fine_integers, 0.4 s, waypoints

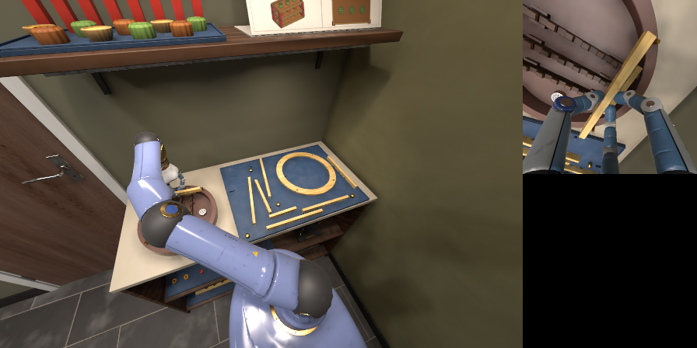R 570 315 938, 0 0 -100, 100 -9 0, 15, tips 0 -18 147, 12 8 146, -12 8 146. Base. Camera 15 124 1531, 65 -23 -73, -33 -94 0
57009,31530,93811,23154,21185,-1,1541,0,-1795,14719,1234,802,14598,-1203,801,14591,0,0,0

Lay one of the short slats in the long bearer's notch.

57052,31514,90750,23156,21184,-3,1419,0,-1629,14664,1280,711,14590,-1212,701,14568,-10,55,-1
